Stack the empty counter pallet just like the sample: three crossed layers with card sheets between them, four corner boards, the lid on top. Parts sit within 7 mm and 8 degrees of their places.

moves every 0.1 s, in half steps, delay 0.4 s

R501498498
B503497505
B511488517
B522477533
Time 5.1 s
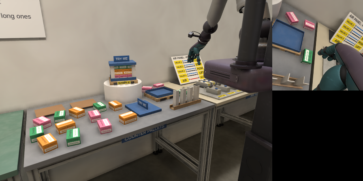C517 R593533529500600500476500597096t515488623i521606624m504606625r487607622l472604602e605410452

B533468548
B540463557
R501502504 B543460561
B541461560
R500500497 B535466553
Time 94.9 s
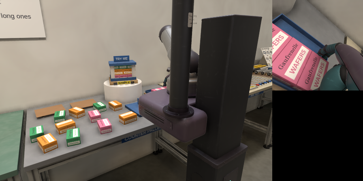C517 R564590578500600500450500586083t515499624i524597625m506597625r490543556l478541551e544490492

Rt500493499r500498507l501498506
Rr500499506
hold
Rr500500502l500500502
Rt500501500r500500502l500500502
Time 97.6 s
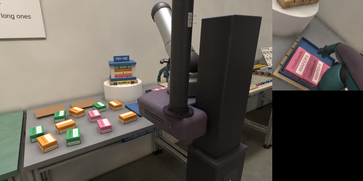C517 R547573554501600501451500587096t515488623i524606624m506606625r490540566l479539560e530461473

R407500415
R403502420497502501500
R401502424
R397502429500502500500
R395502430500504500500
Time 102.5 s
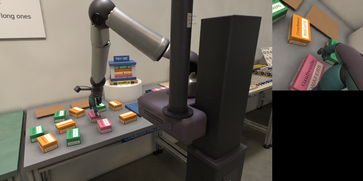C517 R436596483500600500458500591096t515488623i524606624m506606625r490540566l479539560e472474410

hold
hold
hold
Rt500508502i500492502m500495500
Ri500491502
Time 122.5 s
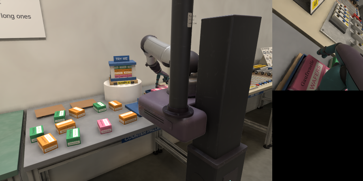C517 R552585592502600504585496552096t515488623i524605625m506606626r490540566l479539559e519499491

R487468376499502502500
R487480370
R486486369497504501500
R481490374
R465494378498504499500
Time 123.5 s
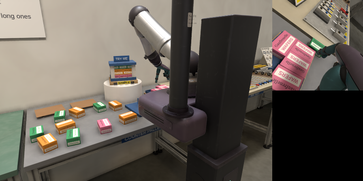C517 R546569554501600504586497551096t515488623i524605625m506607626r490540566l479539559e501467464

R411506406
R409506410497506501500
R410506412
R407508415497504501500
R407508415498504499500e474498429
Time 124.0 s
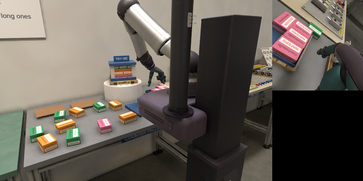C517 R530570533501600503588498548096t515488623i524605625m506607626r490540566l479539559e490463446

R405508415497504501500
R408508412497504501500
R410508408499504502500
R416508404499506502500
R418508403
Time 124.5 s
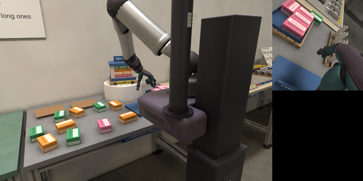C517 R510571516501600502589498546096t515488623i524605625m506607626r490540566l479539559e484463431

R421508402497504501500
R421506402497504501500
R422506400
R422506398497504501500
R425504397
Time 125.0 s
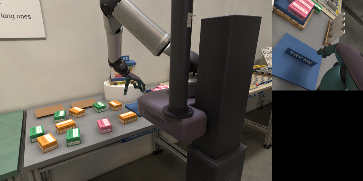C517 R492573498500600502591499542096t515488623i524605625m506607626r490540566l479539559e481463416

R426504395498504499500
R424504394
R424506394498504499500
R426508399
R430514405
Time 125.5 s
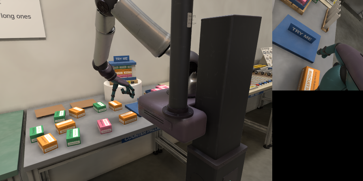C517 R475574478500600501592500540096t515488623i524605625m506607626r490540566l479539559e480463404

R443530421499502502500
R457546440
R474554462
R488550480
R497540492
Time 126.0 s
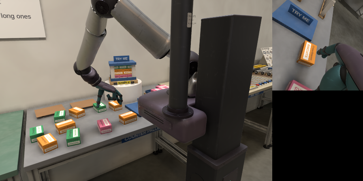C517 R459576458501600501592499539096t515488623i524605625m506607626r490540566l479539559e479467394

R503528499
hold
hold
hold
R503500499
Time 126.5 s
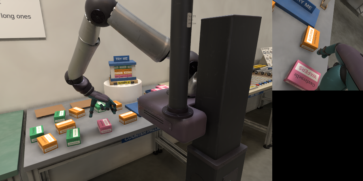C517 R455586451500600501593500538096t515488623i524605625m506607626r490540566l479539559e475473393

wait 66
Rt500502501i500499501m500499500
R503504499t500510502i500488501m500488500
R504508500i500487501
R504516500i500495500m501490500
R504522500t499503500i500497500
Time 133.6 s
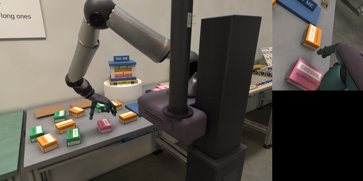C517 R455587451500600500593500538096t515488623i524605625m506607626r490540566l479539559e474474393

R504528500t499503500m500497500
R505530498498498499500
R507530499t500503500
R506528500t500499500i500501500
R504524500t500504500i500498500m500497499r500500499l500500499
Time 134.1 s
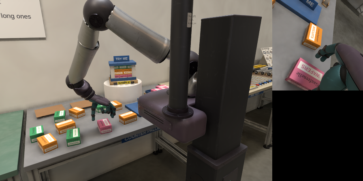C517 R455590451500600500593500538080t515499625i524593626m507593626r490540566l479539559e473476393

R503518499t500499500i500501500m500500499r500500501l500499500
R503512499t500504500i500498500m500498500r500500499l500500499
Rt500499500i500501500m501500500r500500501l500500501
Rt500504500i500498500m500497500r500501499l500500499
Rt500498500i500502500m500501500r500500501l500500501
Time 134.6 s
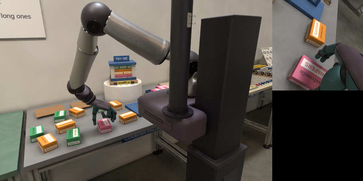C517 R455596451500600500592500539074t515502625i524591626m506590625r490540565l479539559e471480394

Rt500502500i500499500m500499500r499500500l501500500
Rt500499499i500501499m500502500r500500501
Rt500502499i500497499m500495500
Rt500503500i500496500
Rt500505500i500494500m500495500
Rt500506500i500494500m500495500
Ri500495500m500495500
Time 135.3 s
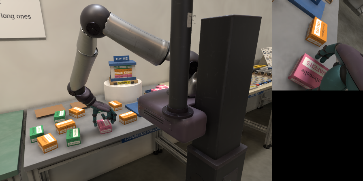C517 R455597451500600500592500539071t515504624i524590625m506589625r490540566l479539559e470480394

Rt500504500i500495500m500495500
Rt500505500i500495500m500495500
Rt500499500i500495500m500501500
Rt500503500i500499500m500499500
Rt501508500i500498500m500497499r500500498l500500499
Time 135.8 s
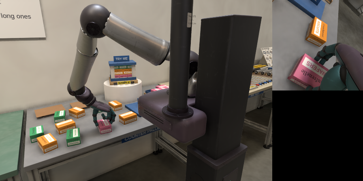C517 R455597451500600500592500539057t515510624i524582625m506581625r490540566l479539559e470480394

Rt501513499i499496500m500494499r500500497l500500497
Rt501513499
Ri499493500m500493499r500500497l501500497
Rr500500497
Rt500512499i500493499l500500498
Rr499500497l500500498
hold
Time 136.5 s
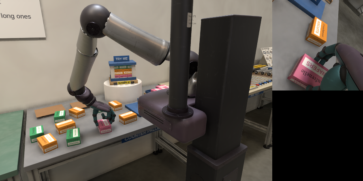C517 R455597451500600500592500539054t515512624i524580625m506580625r491540563l479539557e470480394

Rr500501497l500501498
R503498499
R503492499
R503484499r499501498l500501499
R504472500
R504460500
R504440501r500502499l500501499
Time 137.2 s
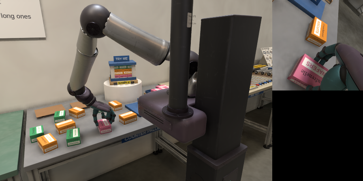C517 R455597451500600500592500539053t515511624i524579625m507579625r490541558l479540552e470480394

R505422504
R520412521
R537414541500498500500
R556430564500490500500
R571450580500480500500
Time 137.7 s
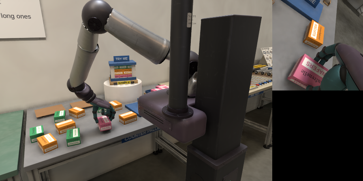C517 R456590451500600500592500539053t515511624i524579625m507579625r490543556l478542551e474474393

R579470592500470500500
R584484598500462500500
R584492598502458501500
R579496594502454501500
R576498591503454499500
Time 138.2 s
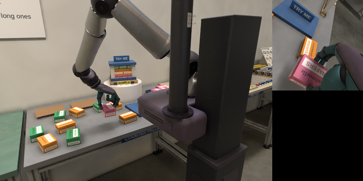C517 R464576462500600499590500545053t515511624i524579625m507579625r490543556l478542551e481463397

R570498588503454499500
R567500585502454501500
R565500580502454501500
R565498575500454500500
R564498571500454500500
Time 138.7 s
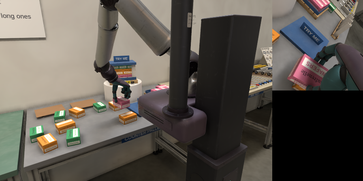C517 R480575481500600499572500569053t515511624i524579625m507579625r490543556l478542551e485458405

R564498571502454501500
R563498573502454501500
R563496573502454501500
R563494575502454501500
R563492575502454501500
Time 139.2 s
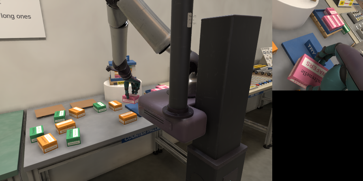C517 R493575497501600499547501588053t515511624i524579625m507579625r490543556l478542551e488455416

R563492575502454501500
R563494575500454500500
R564494577500454500500e590484603
R565494580500454500500t502512499
R566490582502454501500
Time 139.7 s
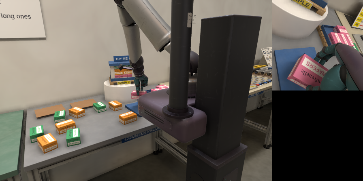C517 R506574512501600500516500599053t515511624i524579625m507579625r490543556l478542551e496452433

R568488588501454503500e614500591
R571488593501454503500
R573488598501454503500
R574490601500456500500
R570492606500462500500
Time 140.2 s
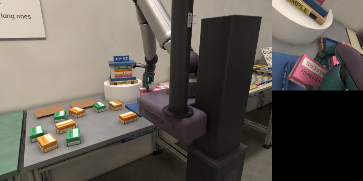C517 R518574528501600500484500599053t516511624i524579625m507579625r490543556l478542551e517450453

R559494610500468500500
R544496617500478500500t500513499
R523496621
R502498619
R484498614
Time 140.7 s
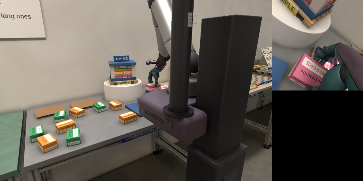C517 R532572548500600500455500589053t516511624i524579625m507579625r490543556l478542551e529457469

R475502600
R474506587
R481518559
R488528536
R494530515
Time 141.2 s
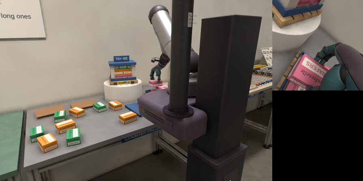C517 R535572572500600500449500586053t515511624i524579625m507579625r490543556l478542551e528473482

R498524506
R500514500
hold
hold
hold
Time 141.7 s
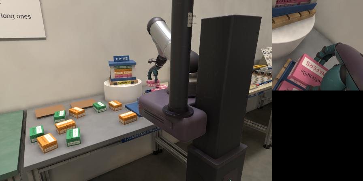C517 R532576582500600500449500586053t515511624i524579625m507579625r490543556l478542551e528481487

hold
R500502496501498498500
R500506496t499512499
R500510496
R500514496
R501514496
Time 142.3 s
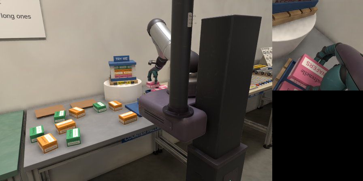C517 R532578583500600500449500586053t515511624i524579625m507579625r490543556l478542551e528482487

R506516496
R506516496
R507516494
R506516496
R504516495
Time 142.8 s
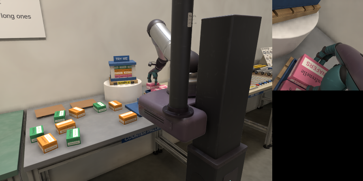C517 R532581582501600501448500585053t514511624i524579625m507579625r490543556l478542551e528483487

R501516496t501512499
R500514496
hold
hold
hold
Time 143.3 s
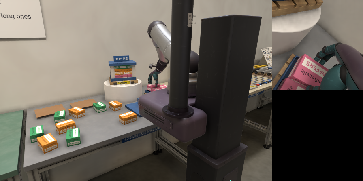C517 R533585582501600501448500586053t514511624i524579625m507579625r490543556l478542551e529485488

R501498498
hold
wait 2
R499498497501502498500
R498502499
R498504499t502513499
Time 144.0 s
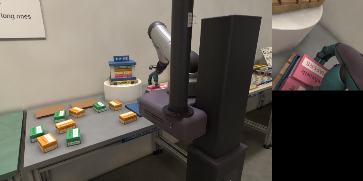C517 R533586582501600501448500586053t514511624i524579625m507579625r490543556l478542551e529485489

hold
hold
hold
hold
hold
Rt500506500i500497500m500497500
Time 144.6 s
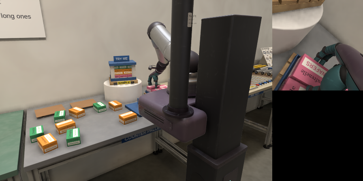C517 R533586582502600501449500586053t515511624i524579625m507579625r490543556l478542551e528486489

Rt499500500i500499500m500499500
Rt500498500i500502500m500502500
Rt500496500i500504500m500504500
Rt500491500i500512500m500512500r500499502l500499501
Rt501482500i500522500m500522500r500496504l501497503
Rt500482499i500521499m500522500r500499505l500499504
Rt500488498m500514499r500499503l500499503
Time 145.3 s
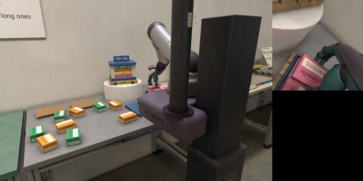C517 R533586582502600501449500586060t515508625i524583625m507583626r490543556l478542551e528486489

Ri499503499r500501505l501499506
hold
hold
Rr500500502
hold
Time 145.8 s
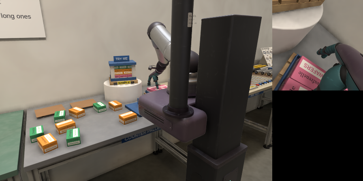C517 R533586582502600501449500586096t515488623i524605625m507606625r490541562l478539556e528486489

Rr500499501
Rr500499501
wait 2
R499494497
R500488496
R502480490502500501500
R506478481
R513480462507500505500
R519488441512500509500e541440478
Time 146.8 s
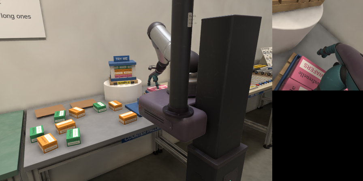C517 R533586582502600501449500586096t515487623i523605625m507607625r490540566l479539559e528486489

R523494425516500513500
R524498419518500514500
R521504426516500513500
R516510439515500510500
R509518461512500509500
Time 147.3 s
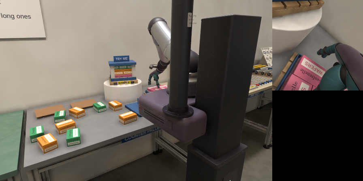C517 R534583576499600505449495586096t515487623i523605625m507607625r490540566l479539559e533476485

R506524479509500506500
R503524493507500505500
R501522496
hold
hold
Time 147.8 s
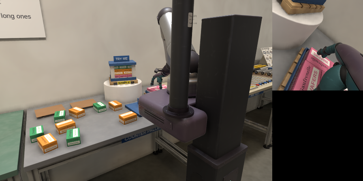C517 R537585564491598516450482585096t515487623i523605625m507607625r490540566l479539559e541471482

R501500498
hold
hold
hold
R498498499
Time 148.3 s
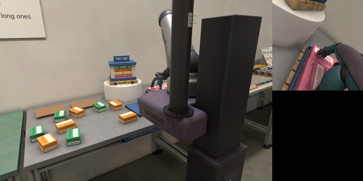C517 R537588564489598518451479584096t515487623i523605625m507607625r490540566l479539559e542473484

R497498501
R497500503
hold
R497498501
hold
Rt500501500
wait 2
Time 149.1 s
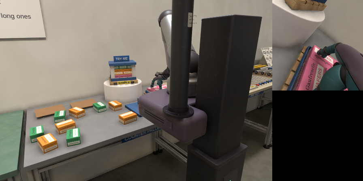C517 R537588564490598518451479584096t515487623i523605625m507607625r490540566l479539559e542473484

Rt500502501
hold
hold
hold
hold
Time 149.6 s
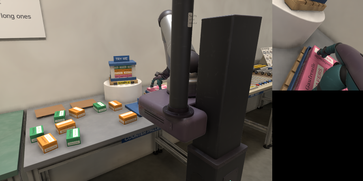C517 R537588564490598518451479584096t515487622i523605625m507607625r490540566l479539559e542473484

R500500500
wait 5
R502494494
R504488491
R506474490
R507460488t500499500
R502440484
